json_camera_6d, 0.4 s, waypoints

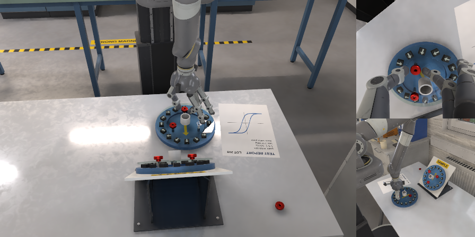R 26 -45 1215, -1 72 69, 88 33 -34, 31, tips 0 -28 176, 30 106 171, 0 26 178, -30 94 177. Base. Camera 1600, 1 -73 -69
{"arm": {"position": [0.026, -0.045, 1.215], "rotation": [0.479, -0.602, 0.639, 0.878, 0.335, -0.343], "gripper": 0.031, "thumb": [0.000, -0.028, 0.176], "index": [0.030, 0.106, 0.171], "middle": [0.000, 0.026, 0.178], "ring": [-0.030, 0.094, 0.177]}, "base": [0.000, 0.000, 0.000]}

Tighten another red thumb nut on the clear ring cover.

{"arm": {"position": [0.026, -0.045, 1.216], "rotation": [0.440, -0.616, 0.653, 0.898, 0.308, -0.315], "gripper": 0.033, "thumb": [0.000, -0.029, 0.176], "index": [0.030, 0.124, 0.158], "middle": [0.000, 0.027, 0.178], "ring": [-0.030, 0.121, 0.160]}, "base": [0.000, 0.000, 0.000]}
